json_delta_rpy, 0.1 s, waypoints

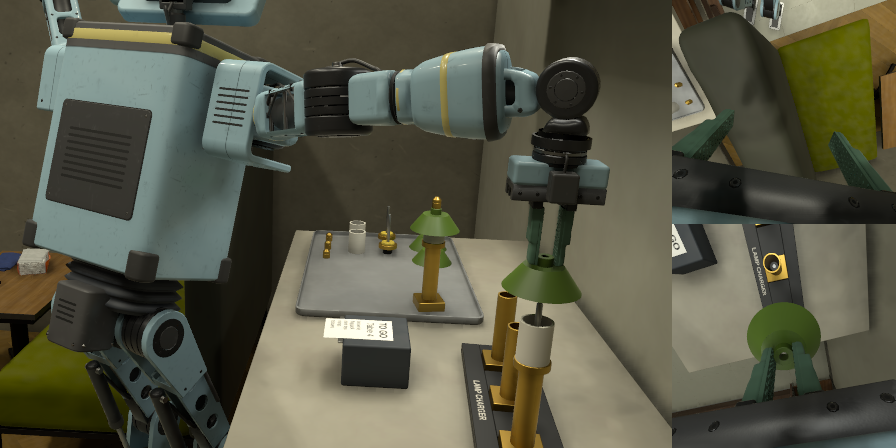R -120 -827 1115, 0 1 -100, 48 -88 0, 21. L 353 249 1213, 0 0 -100, 0 100 0, 110. Base. Camera -955 -1035 1382, 81 51 -28, 54 -84 4

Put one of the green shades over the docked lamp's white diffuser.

{"right": {"position": {"x": -18.4, "y": -6.3, "z": -0.5}, "rotation": {"roll": -0.4, "pitch": 0.2, "yaw": -1.1}, "grip": 0.14}, "left": {"position": {"x": 0.4, "y": 0.0, "z": -0.3}}, "base": {"forward": -0.3, "left": -0.2, "turn_left": 0.0}}
